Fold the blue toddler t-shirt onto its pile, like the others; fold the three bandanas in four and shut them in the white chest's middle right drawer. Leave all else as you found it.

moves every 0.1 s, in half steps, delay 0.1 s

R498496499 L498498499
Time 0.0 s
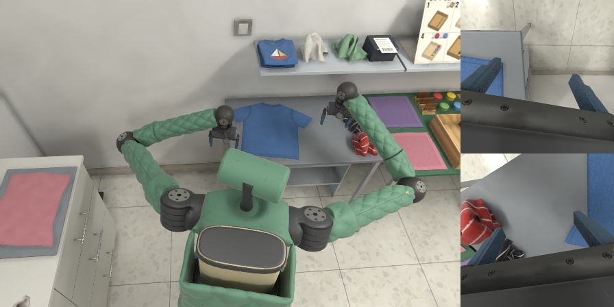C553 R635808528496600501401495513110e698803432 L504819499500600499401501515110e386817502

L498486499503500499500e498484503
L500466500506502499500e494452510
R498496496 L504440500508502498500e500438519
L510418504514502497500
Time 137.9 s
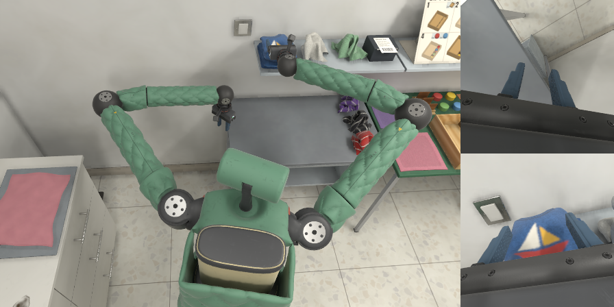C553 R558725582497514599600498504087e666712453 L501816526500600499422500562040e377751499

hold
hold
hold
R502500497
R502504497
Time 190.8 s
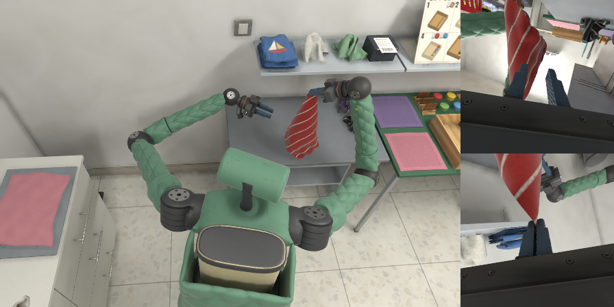C553 R590745518433557547442499419002e667827465 L555801534592518464536499593030e397822507

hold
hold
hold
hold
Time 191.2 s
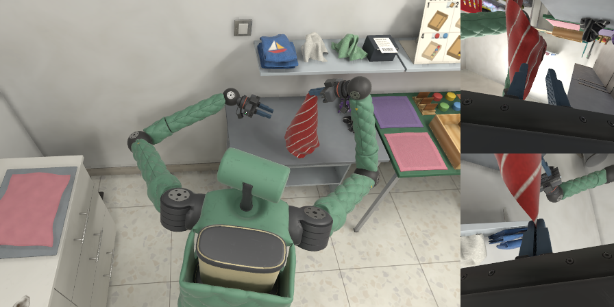C553 R590745518433557547442499419002e667827465 L555801534592518464536499593030e397822507

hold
L508500495499498497500
L518502494
R499498497 L529504495498498496500
L538504495499496494500
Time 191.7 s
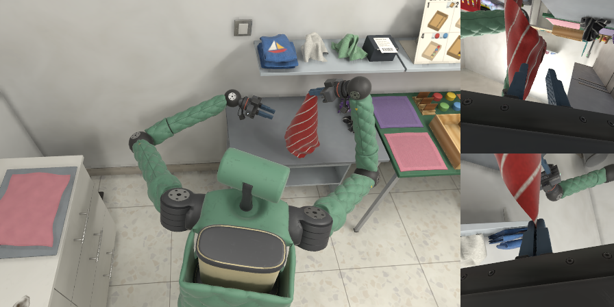C553 R590745518433557547442499419002e667827465 L558802533592517465536499593030e398823507

L543506491499496494500e534520509
L543506491499496494500e536518510
L541506495497496493500e535522508
R497496498 L540508492497496493500e538524507
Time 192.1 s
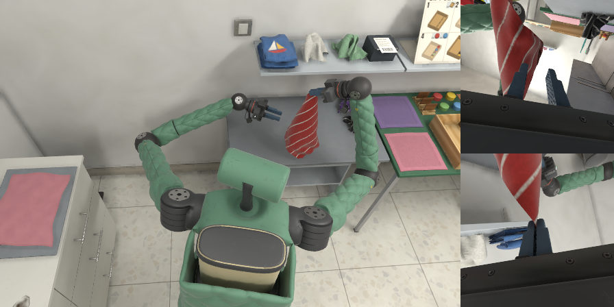C553 R591745518433557547442499419002e667827465 L567804532594513467533499594030e404826509

L532506494498496496500e532520506
L524502496499496497500
L511498497
hold
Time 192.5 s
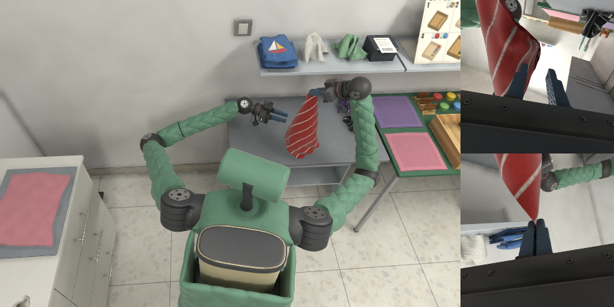C553 R591745518433557547442499419002e667827465 L574806531595509470531499595030e410829510

hold
hold
hold
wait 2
L503498495
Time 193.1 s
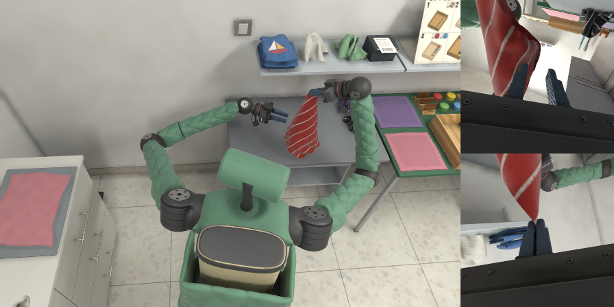C553 R591745518433557547442499419002e667827465 L574806531595509470530499595030e410829510

L510498492
L516498489
L521498489
L523500489
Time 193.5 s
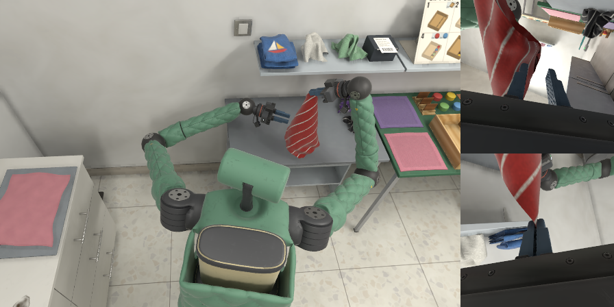C553 R591745518433557547442499419002e667827465 L577806530595509470530499595030e412829511

L523500489
L522500488
L522500488e524502507
L523500489e525500509
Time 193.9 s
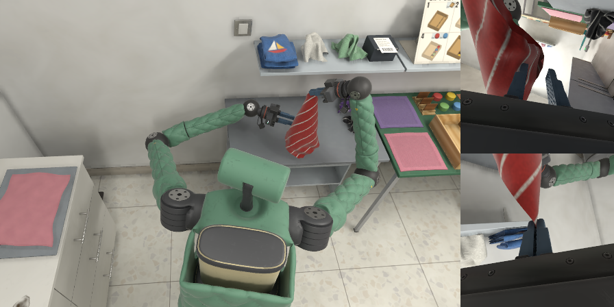C553 R591745518433557547442499419002e667827465 L583807527595509470530500595030e416830512

L524498491
L524500491
L522500490
L522500490
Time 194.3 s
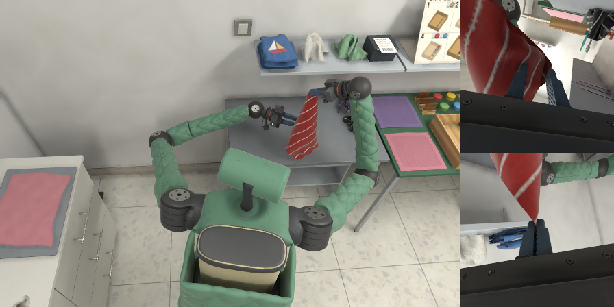C553 R591745518433557547442499419002e667827465 L588807526595509470530499595030e420829514

L521500492
L518500494
L513498494
hold
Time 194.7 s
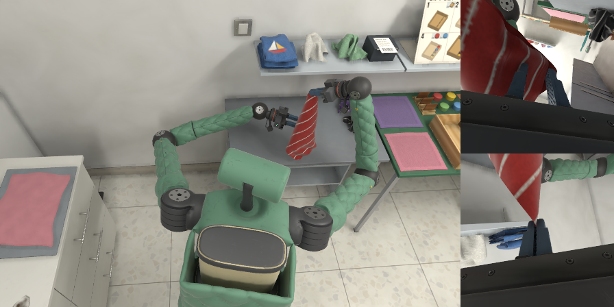C553 R591745518433557547442499419002e667827465 L593808524595509470530499595030e424829515

hold
hold
hold
hold
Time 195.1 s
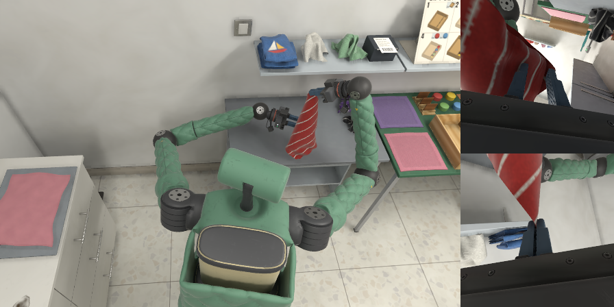C553 R591745518433557547442499419002e667827465 L593808524595509470530499595030e425829515

L499496497
hold
hold
hold
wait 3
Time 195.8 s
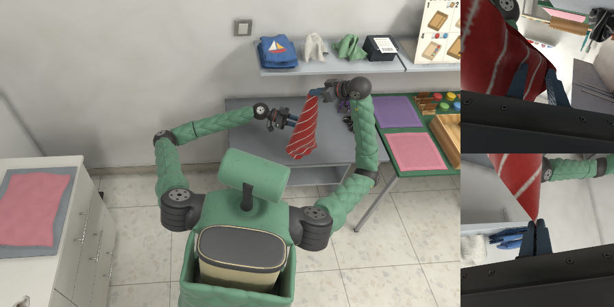C553 R591745518433557547442499419002e667827465 L594808524595509470530499595030e425829515

L499496502500500500508e507504500
L500496504500500500517e509504501
L500496507e512508500
L499498509500500500518e513512498
L499496509e513510498
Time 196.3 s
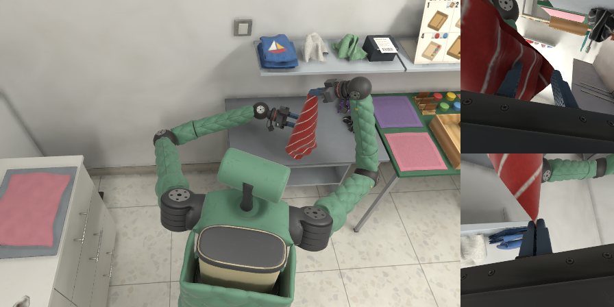C553 R591745518433557547442499419002e667827465 L594808525595509470531500595047e426828515

L500496507500500500508e514510499
L500496507e512508500
L500496507500500500509
L500496507
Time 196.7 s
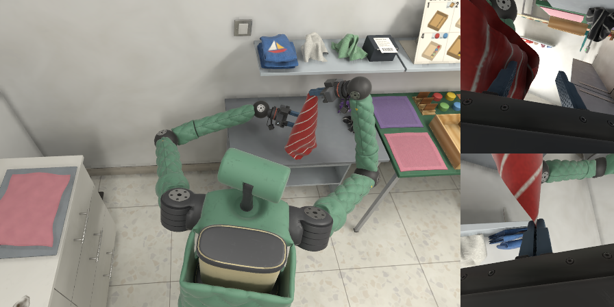C553 R591745518433557547442499419002e667827465 L594808527595510470531500595063e427829516

L500498507
hold
L500496500
hold
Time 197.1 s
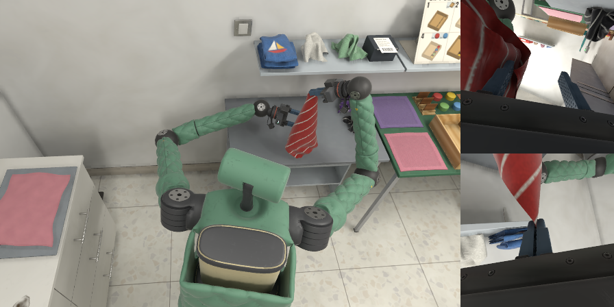C553 R591745518433557547442499419002e667827465 L595808529595510469531500595072e427829516

hold
hold
hold
hold
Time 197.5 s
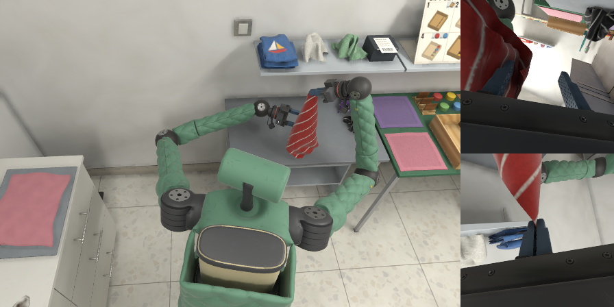C553 R591745518433557547442499419002e667827465 L595808529595510470531500595072e428829516

hold
hold
hold
hold
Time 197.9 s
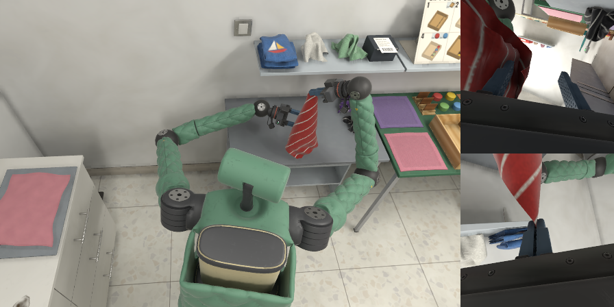C553 R591745518433557547442499419002e667827465 L595808529595510470531500595072e428829516

hold
hold
hold
hold
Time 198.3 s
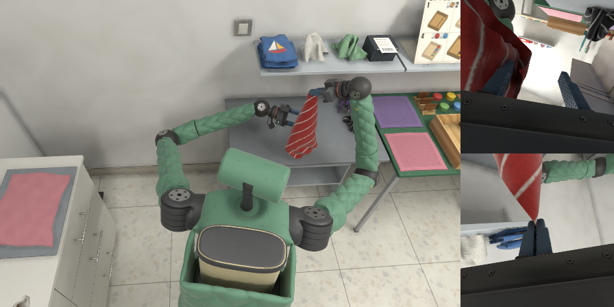C553 R591745518433557547442499419002e667827465 L595808529595510470531500595072e428829516

hold
L497496493501500498491
L496496488501500498482
L495496485500500500500
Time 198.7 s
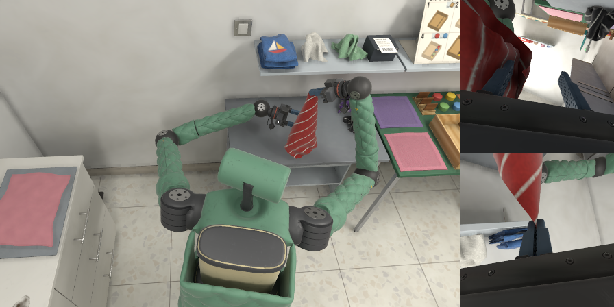C553 R591745518433557547442499419002e667827465 L595808528595509470531499595069e428829516

L495496485500500500487
L495498485
L496498488500500500491
L497496489
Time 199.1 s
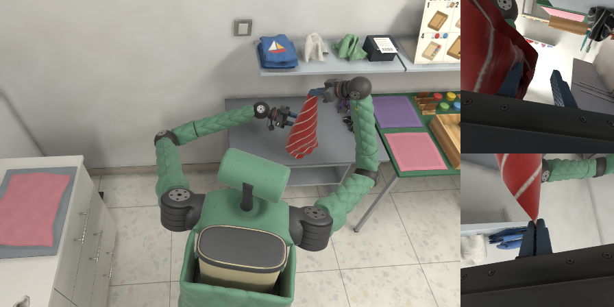C553 R591745518433557547442499419002e667827465 L594808525595509470531499595037e426829515

L497496489500500500491
L497498489
L496498491500500500491
L496496491
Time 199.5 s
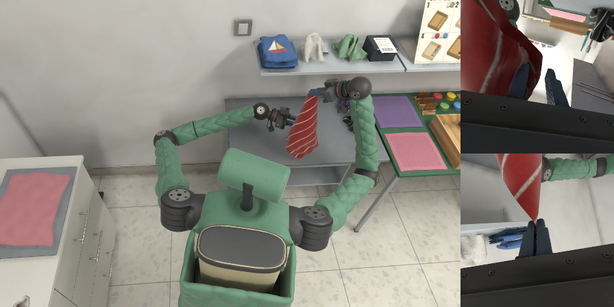C553 R591745518433557547442499419002e667827465 L594808524595509470531500595019e426829515

L496496491500500500491e502500501
L496496491
L497496493500500500495
L497496493
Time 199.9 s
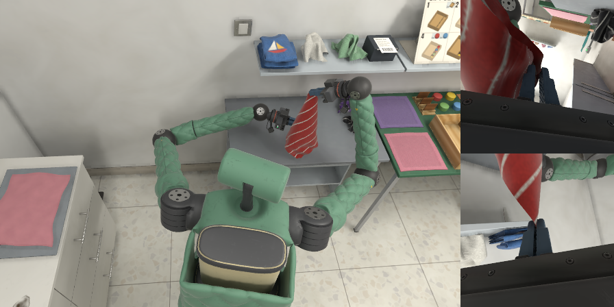C553 R591745518433557547442499419002e667827465 L594808522595509470530500595002e424828515

hold
L498496496
hold
hold
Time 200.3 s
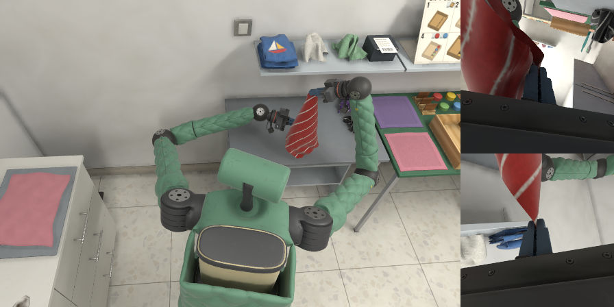C553 R591745518433557547442499419002e667827465 L593808522595509470530500595002e424828515

hold
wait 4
R499496497497504501500e512500488 L490496496501500503500
R503498495494510501500e529490476 L483496494503498507500
R505498491491518504500e544478463 L476494490503498511500
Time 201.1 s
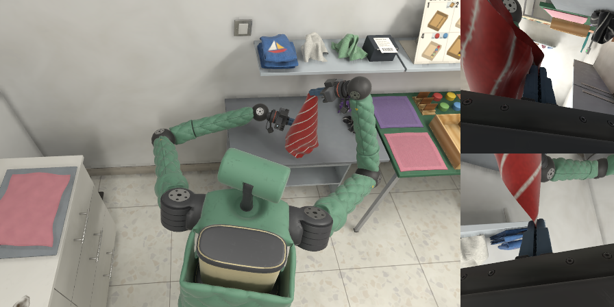C553 R591745518434558548440497420002e669826464 L592808521595511470530500595002e423827516

R506498490488522504500e554466454 L471494487501498514500
R508498491485524505500e554460454 L468492487502496515500
R507500493485524505500e536472468 L465494488502496515500
R507502493485524505500e520482482 L467494489502496515500
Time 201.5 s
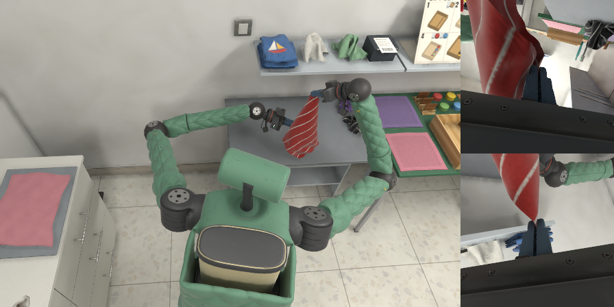C553 R593746516440560553428488432002e680818455 L586807519594521473528501596002e416815517

R507502493486524503500e526474476 L467494489502498515500
R507502493486524503500e534460467 L470492488502498515500
R508500491485524505500e528470473 L468490487501496517500
R508504491485524505500 L469490486501496517500
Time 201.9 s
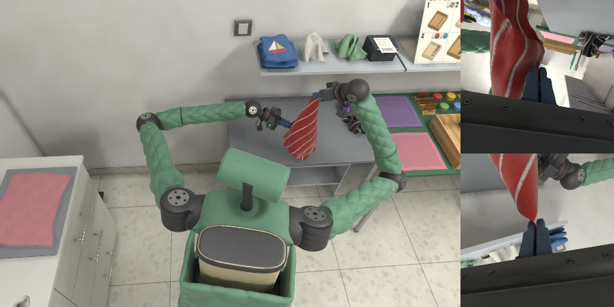C553 R595747515448565556417479448002e687810450 L580805517591532475525503597002e409801518

R505504491486524503500 L470490488502498515500
R503506495486524503500e513474487 L471490489502498515500
R504506493485524505500e524460473 L470490488502496515500
R506504490485524505500e522466476 L471486487502496515500
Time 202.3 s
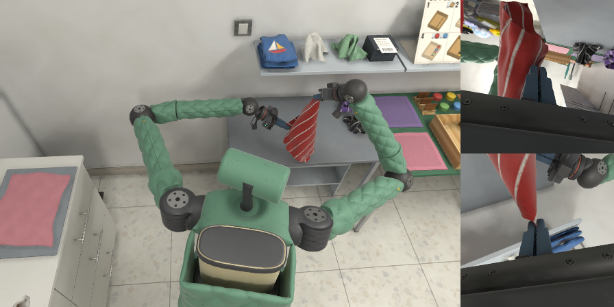C553 R597749513457569558410471467002e690804447 L573804515588543478522505597002e404788517

R505506491486524503500e516466482 L472486485502496515500
R503508495486524503500e517466480 L471486487502498515500
R504508493485526505500e510472487 L470488488501498517500
R504506490485524505500e504486498 L471488487501496517500
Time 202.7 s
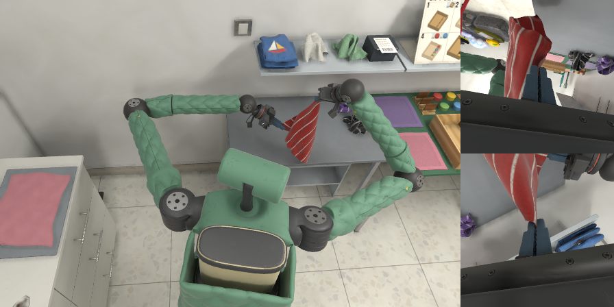C553 R598751512465574557407466488002e695795441 L567801512583553481519506598002e400777516

R502508492486524503500e506478494 L472486488502496515500
R502508492486524503500e511468486 L472484488502496515500
R502508492483524504500e508470491 L473484486502496515500
R502508492483524504500e506474494 L473484486502498515500
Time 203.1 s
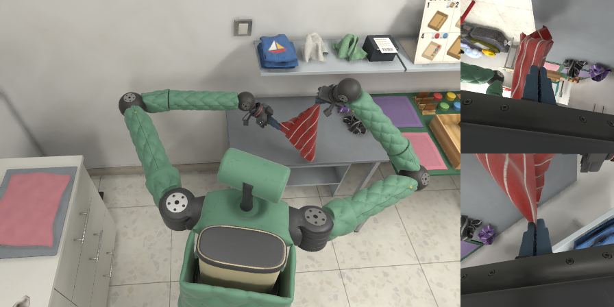C553 R599753510473579555408462509002e697789439 L562798510576563484515507599002e397766514

R501508494486522503500e505470491 L476486490502498515500
R500504496492514502500e504482493 L485488493501498510500
hold
R497498498
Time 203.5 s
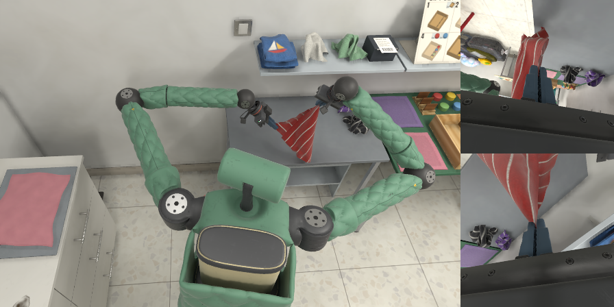C553 R600755509478583551411462523002e698782437 L558796508571569486513507599002e396759512

hold
hold
hold
hold
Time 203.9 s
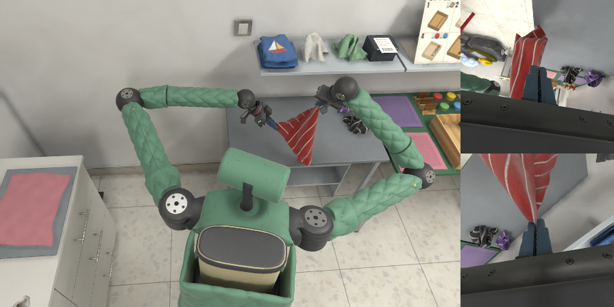C553 R600755510478583551411462523002e698782437 L558796508571569486513507599002e396759512

R498502496494512501500 L487492494501498506500
R499508494488522504500e503486499 L477486488502496513500
R498510492485524505500e505472491 L473482486502496515500e499486497
R499510490486524503500e502478497 L474482484502496515500e504466493
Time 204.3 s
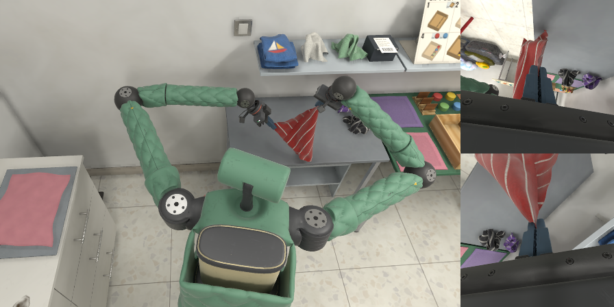C553 R600757509481586548414462535002e698780437 L555794507567573488511507599002e395756511

R500512493486524503500e501480498 L477484488502496515500e505456491
R499514494485524505500e500476496 L477482488501496517500e506464494
R500512493485524505500e500480500 L477482488501498517500e507474497
R498512492486524503500e500482500 L477482488502498515500e508472495
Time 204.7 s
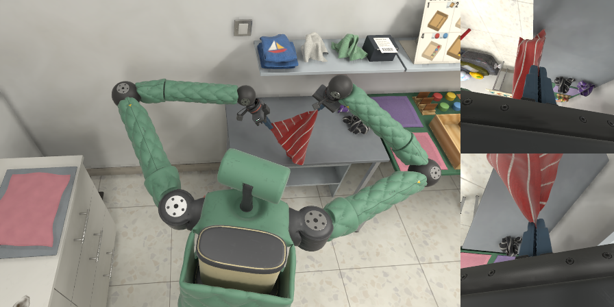C553 R600760508486590541424464554002e699774435 L551791504558581491507507600002e395747509

R497512493486524503500e499478497 L478482486501496514500e508470495
R497510493485524505500e498486503 L478482486502496515500
R495512492485526505500e494492510 L480482487502496515500
R495516492486524503500e497490505 L480482487502496515500
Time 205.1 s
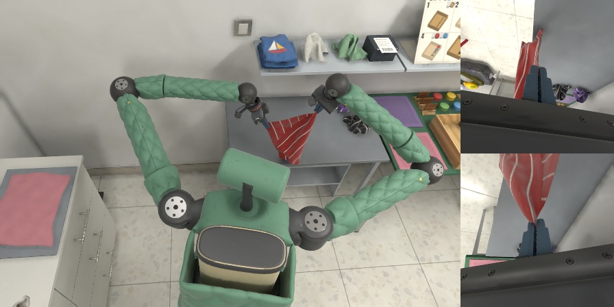C553 R600763506490594534437468570002e699769434 L546787502548587493504506600002e396739507

R494514494486524503500e497478501 L480482487502498515500
R495512492485524505500e499488502 L480478487501498517500
R495514492485524505500e494498510 L481480486501496517500
R494516494485524505500 L482480487502496515500
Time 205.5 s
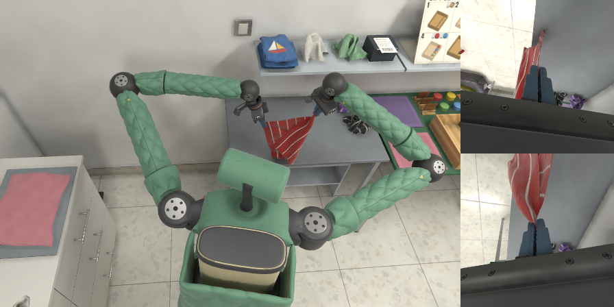C553 R599767505492597525452475584002e699765434 L542783499538593495501505600002e398732505

R493514493486526503500 L482480487502496515500
R491514492486524503500 L482478487502496515500
R491516492486524503500e498492503 L482480487502496515500
R491516492485524505500e499482497 L484478488502496515500
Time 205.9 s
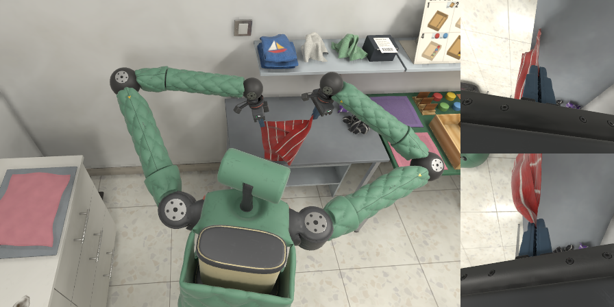C553 R598771504493599516469483593002e698765436 L539779497527596498497503600002e400725503

R492514490485524505500e497488501 L484478488501498514500
R491516492485524505500 L484478488501498514500
R491514495489520503500 L487484490502496513500
R493508496492514502500 L493486493501496510500
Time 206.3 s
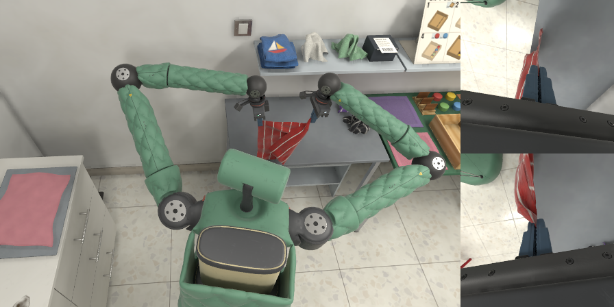C553 R596775503492599506486493599002e698763435 L537775494516599499495502600002e403719501

R493502496
hold
R497496498500502500500
hold
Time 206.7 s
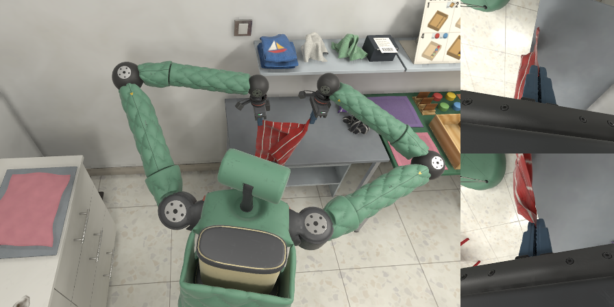C553 R595776503491600504491495599002e697763436 L536774494513599499494501600002e405716501

hold
hold
hold
hold
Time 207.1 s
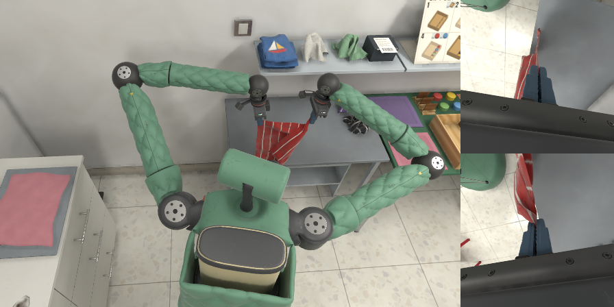C553 R595776503491600504491495600002e698763436 L536774494513599499494501600002e405716501

hold
hold
hold
hold
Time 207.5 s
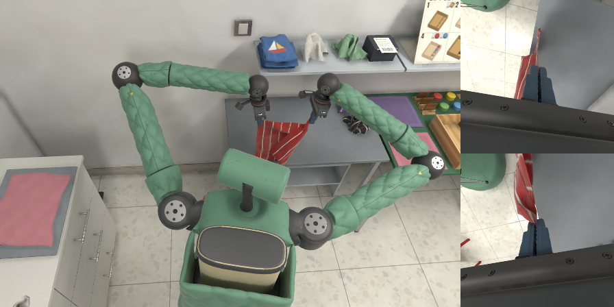C553 R595776503491600504491495600002e697763436 L536774494513599499494501600002e405716501

hold
hold
hold
hold
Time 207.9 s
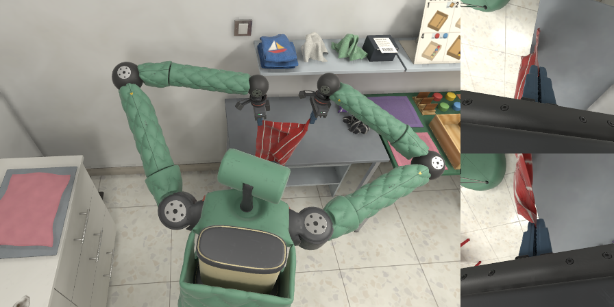C553 R595776503491600504491495600002e697763436 L536774494513599499494501600002e405716501

hold
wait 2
R497498498502492497500
R497498498505486491500
R495496497507478488500
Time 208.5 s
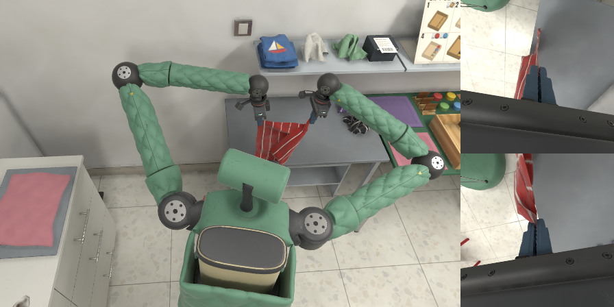C553 R595776503492600504489495599002e697763436 L536774494513599499494501600002e405716501

R493496496508472486500e491480511
R495496497509468485500e493468503
R495496497510468483500
R495496497510468483500e492474505
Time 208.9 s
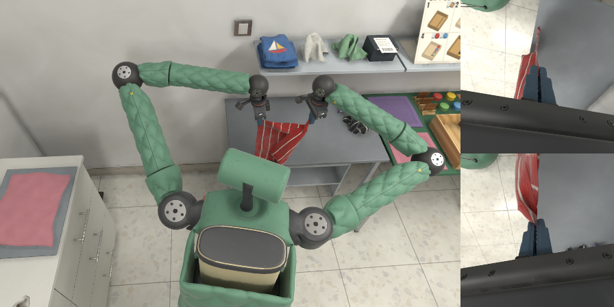C553 R595776502500600510470491595002e696758437 L536774494513599499494501600002e405716501

R497496498509470485500e495468497
R498496496509468485500
R498498496509468485500
R498498499509470485500 L497496498
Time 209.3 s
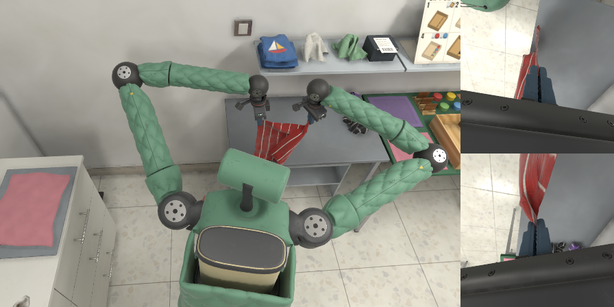C553 R595776502509598518446489584002e695753437 L536774494513599499494501600002e405716501

R498498499510468483500e498496503
R497496501512468484500
R497496498511468486500
R498496499509470485500
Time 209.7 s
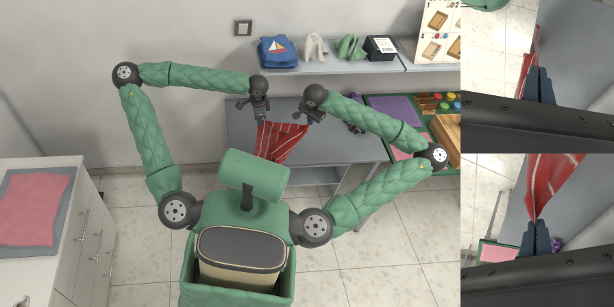C553 R595776502515595528427491568002e695752436 L536774494513599499494501600002e405716501

R498496499509470485500
R497496501512468488500
R496496502514468492500
R494496501515466498500
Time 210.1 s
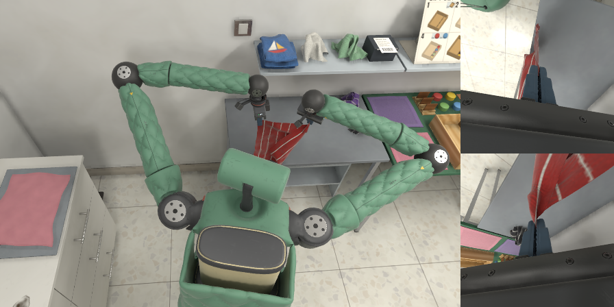C553 R595776503517590539413495548002e696753435 L536774494513599499494501600002e405716501

R496496500516466501500
R496496500516468501500e523520458
R496498500516468501500
R496496500516468501500e524540461
